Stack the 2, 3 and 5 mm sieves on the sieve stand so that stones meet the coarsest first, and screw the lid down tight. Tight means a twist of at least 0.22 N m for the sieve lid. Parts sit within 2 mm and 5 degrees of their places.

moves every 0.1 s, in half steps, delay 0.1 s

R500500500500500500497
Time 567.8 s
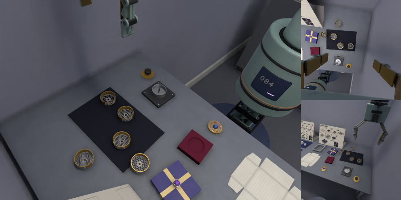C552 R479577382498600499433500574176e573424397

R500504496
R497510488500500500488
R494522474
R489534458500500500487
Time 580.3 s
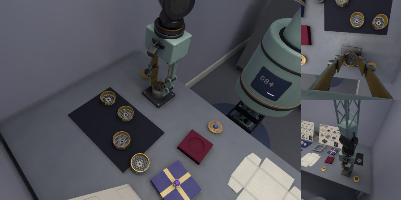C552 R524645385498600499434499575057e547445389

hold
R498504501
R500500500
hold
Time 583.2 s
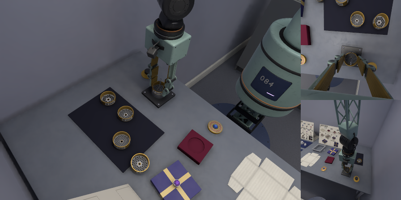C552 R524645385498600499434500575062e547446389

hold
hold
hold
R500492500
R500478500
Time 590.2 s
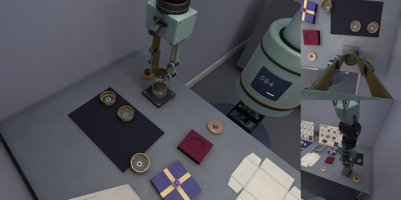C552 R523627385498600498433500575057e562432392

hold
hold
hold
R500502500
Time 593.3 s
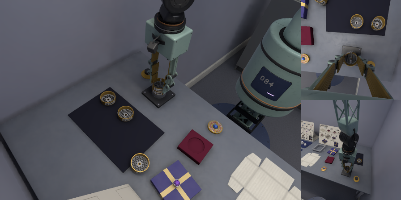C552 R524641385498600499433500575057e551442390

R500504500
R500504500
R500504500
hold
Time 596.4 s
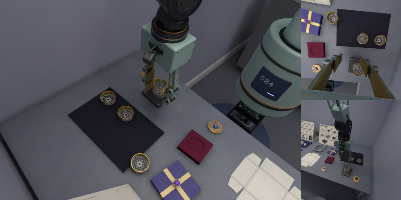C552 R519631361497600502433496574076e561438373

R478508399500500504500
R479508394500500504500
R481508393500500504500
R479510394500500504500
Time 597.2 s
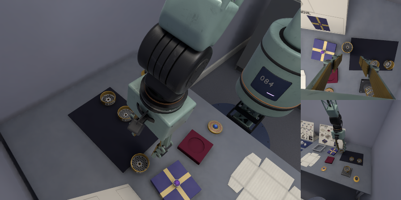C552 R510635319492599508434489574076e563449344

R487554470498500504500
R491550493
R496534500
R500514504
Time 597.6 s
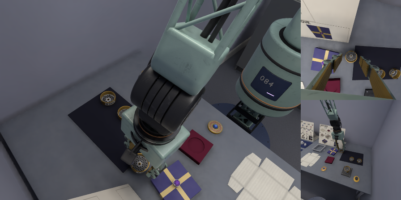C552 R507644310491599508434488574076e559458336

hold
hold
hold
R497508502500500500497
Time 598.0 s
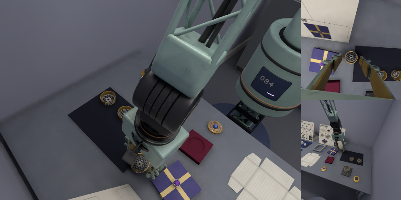C552 R507646311490599507434488574076e558458336

R495516503
R495522503500500500494
R497522502500500500494
R498522501
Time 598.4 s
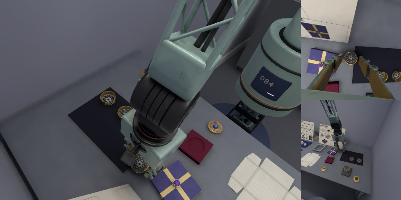C552 R506649311490599507434488574069e556461335

R498520501
R499512503
hold
R500500500
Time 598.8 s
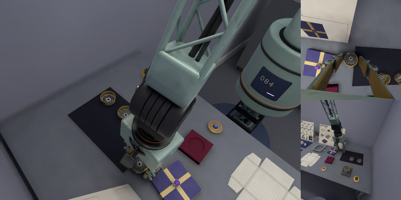C552 R506652311490599507434488574069e555463334

R499498498500500500481
hold
R500500500
hold
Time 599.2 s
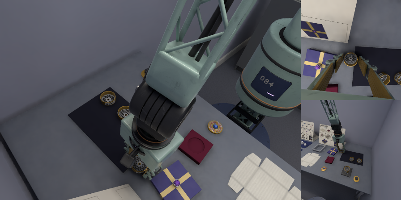C552 R506652311490599507434488574060e555463334

hold
hold
R500500500500500500492
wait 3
R500492500
R502482499
R502466499
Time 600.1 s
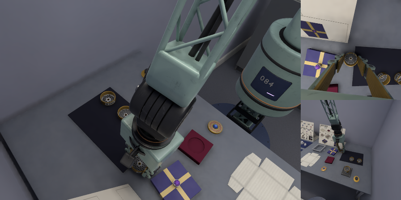C552 R506651311490599507434488574057e555462335

R503456498499500498500
R507444508
R509440520498500497500
R513446546497500495500
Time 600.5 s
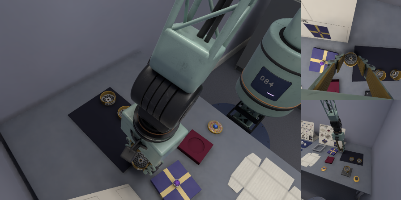C552 R507641312490599506434489574057e561454340

R516460567497500495500
R517472580497500495500
R518476582497500495500
R518478582499500494500
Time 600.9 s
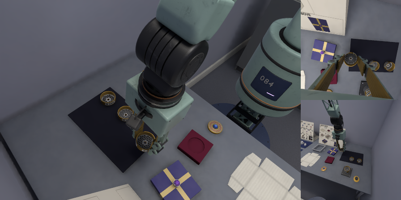C552 R510634324492600503433492574057e562447349

R519478584499500494500
R519478584
R520480586500500496500
R519480584500500496500
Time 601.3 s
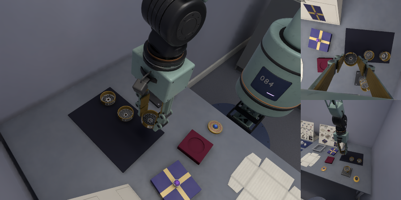C552 R514629343495600500433496574057e563438366

R518480582499500494500
R518486582
R519490584501500495500
R519496584
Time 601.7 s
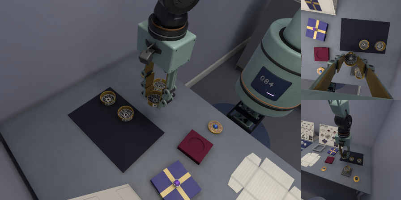C552 R517626358497600498433499574057e564434375

R518498582
R519500579
R518502573
R514508559
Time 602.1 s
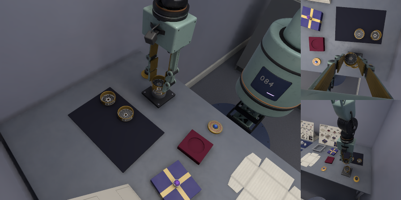C552 R522625378498600498433501574057e564431389

R508516544
R503520524
R501516509
R500510500
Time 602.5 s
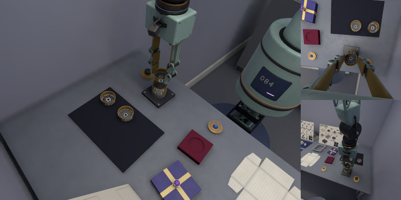C552 R523628386499600498433500574057e561433392

hold
hold
hold
R499500498
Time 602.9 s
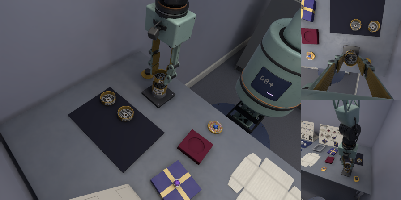C552 R523629385499600499433500574057e561434392

R501500497
R501502497
R501504497
R500506500
R500508500
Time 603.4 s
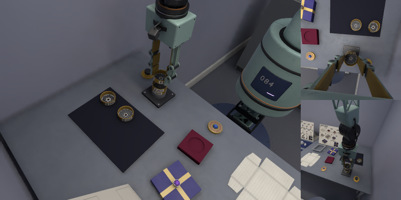C552 R524630385499600499433500574057e560434391

R500510500
R500512500
R500512500
R500512500
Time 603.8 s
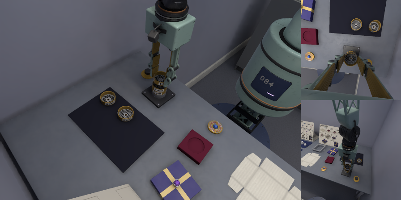C552 R523632385499600499433500574057e558436391

R500512500
R500510500
R500510500
R500510500
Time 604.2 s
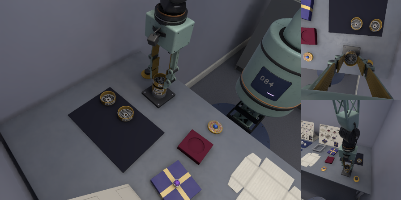C552 R524634385499600499433500574057e556437391

R500508500
hold
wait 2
R500502500
R500504500
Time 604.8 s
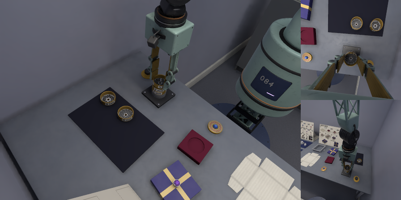C552 R523636385499600499433500574057e555439390

R500504500
R500504500
R500504500
R499504498
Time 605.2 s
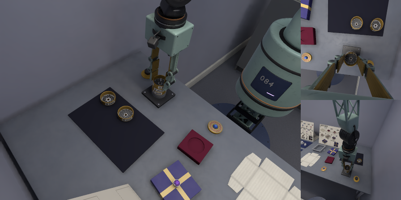C552 R524637385499600499433500574057e554439390

hold
hold
R500504500
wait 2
R500500500
hold
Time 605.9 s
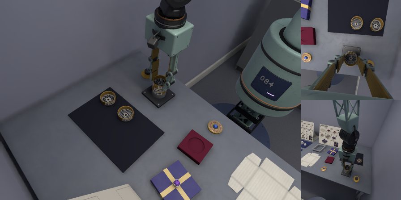C552 R523637385499600499433500574057e554439390

hold
R500500500500500500519
hold
hold
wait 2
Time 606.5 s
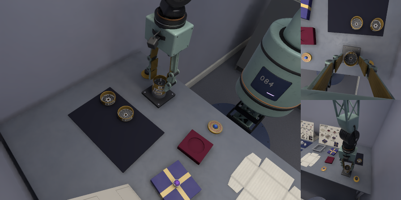C552 R524637385499600499433500574075e554439390

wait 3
R501498502
R501496502500496500500
R500490500500490500500
R499486498500486500500
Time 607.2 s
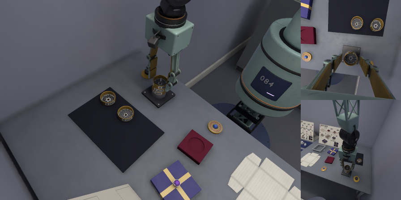C552 R524636385499600499432500573076e555439390

R497482499500480500500
R498480501500476500500
R498474501500472500500
R499470503500470500500
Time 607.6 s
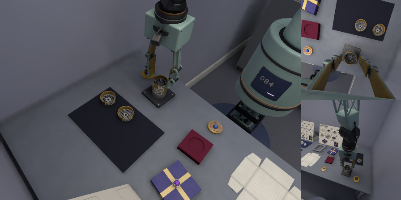C552 R523632385499600499421500562076e558436391

R500468504500466500500
R498470508500464500500
R496472516500462500500
R492480526500462500500
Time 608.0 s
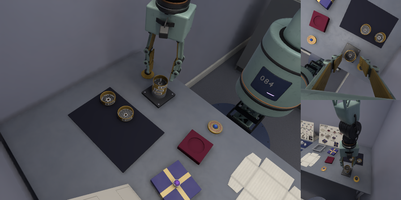C552 R523625386499600498408499540076e563432393

R489490532500460500500
R488498535500460500500
R486502536502462499500
R487502538502462499497
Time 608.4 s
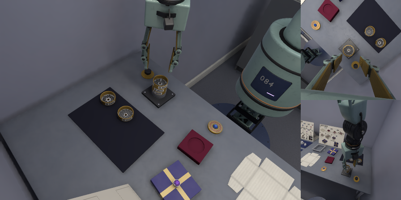C552 R520624394499600497400500509076e564430399

R486502536502460499500
R486504536501460502494
R485504534501462502500
R485504534501462502497
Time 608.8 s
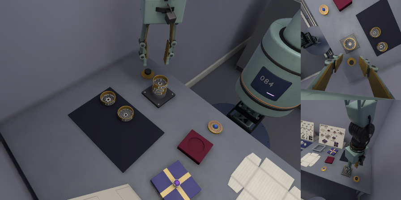C552 R518624400500600497401500483070e563431403

R487504533503460501500
R489504532503462501497
R489506532501462502500
R489510532500462500500
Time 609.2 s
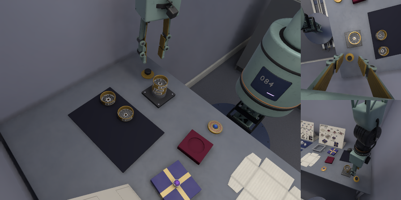C552 R515625407501600498410500456064e561432408

R488518528500462500500
R490526522503460501494
R493530516503460501500
R496534509501462502500
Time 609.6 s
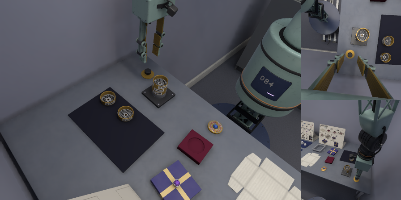C552 R513630412502600498429500429058e556436412

R498536504501462502500
R500536500501464502495
R501534497500466500500
R500530500500468500500
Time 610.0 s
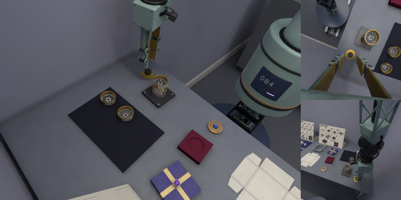C552 R512637412502600498448500415053e551440412

R500528500501470502500
R500524500501474502500
R500520500500480500500
R499514503500484500500
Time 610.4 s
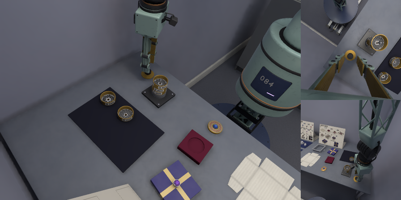C552 R512642412502600499467500406053e546445412

R499510503500488500500
R500506500500492500500
hold
hold
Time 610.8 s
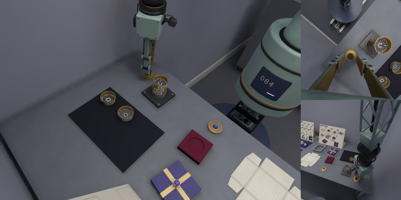C552 R512644413502600499475500403053e544447412

hold
R501506502500500500496
R501512502500500500492
R501518502
R503522501501500502490
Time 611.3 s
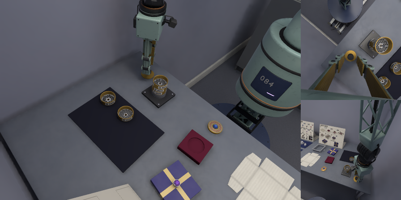C552 R512645413502600499475500403050e543448413

R503524501
R503524501
R501520502
R501516502
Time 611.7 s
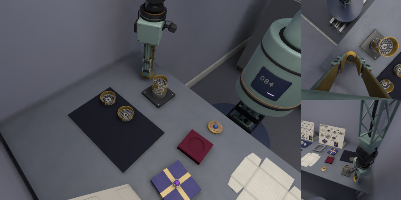C552 R513651413502600500475500403040e539452413

hold
R500502500
hold
R500500500500500500480
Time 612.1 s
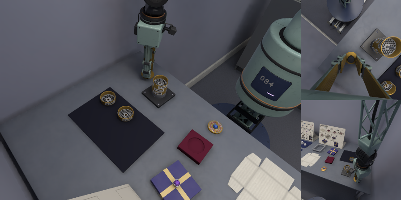C552 R513652413502600500474500403040e538453413

hold
hold
hold
hold
hold
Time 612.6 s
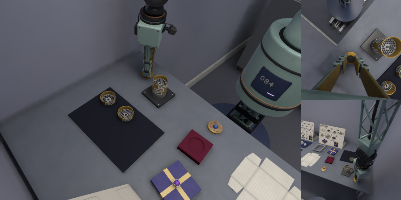C552 R513652413502600500475500403028e538453413

hold
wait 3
R499494498
R499484498
R499468498
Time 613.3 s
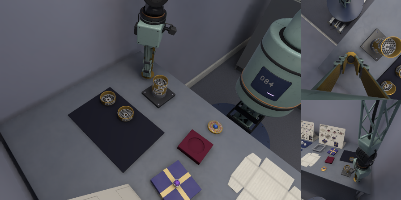C552 R513652413502600500474500403028e538453413

R499456498
R499442498
R500436500
R501430502
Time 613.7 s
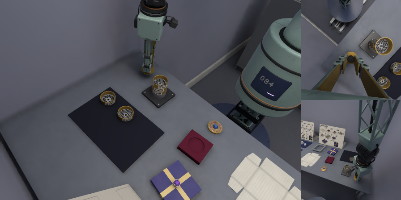C552 R513642413501600500475500403028e548443412

R503430498499500498500
R506436487499498498500
R510446473499494498500
R517464455499492498500
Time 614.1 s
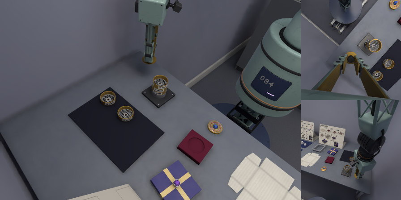C552 R514629412501600499475500403028e557435412

R523478440499492498500
R523490433500492500500
R523496433499492498500
R521498434497492499500
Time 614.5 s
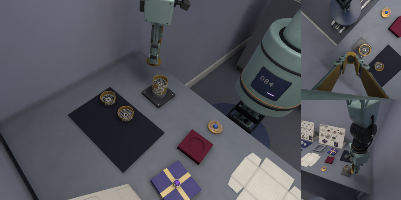C552 R518623399501600500481501402028e564430401

R522500436497490499500
R522506443497492499500
R518514457497494499500
R511518475496496498500
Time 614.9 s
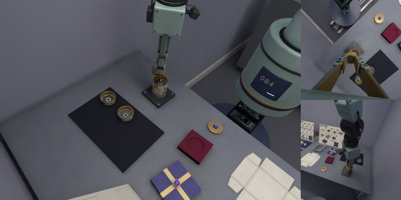C552 R523624386501600501487501401028e565430392

R505514492
R500508500497498499500
R498504501
hold
